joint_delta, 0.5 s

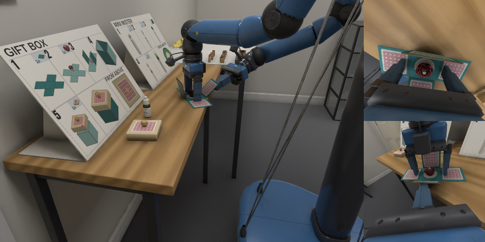R joints 7 -25 89 84 -48 74, 375 -86 31, 65 66 -37, 71 -70 0, 0. L joints -33 17 70 0 -87 -116, 458 -35 14, -1 0 -100, 50 -86 0, 94. Torso joints 765. Base. Camera 276 847 354, 22 -86 -45, -97 -24 -2

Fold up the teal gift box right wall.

R497537456579458437500 L501500497501503499500 B500500500
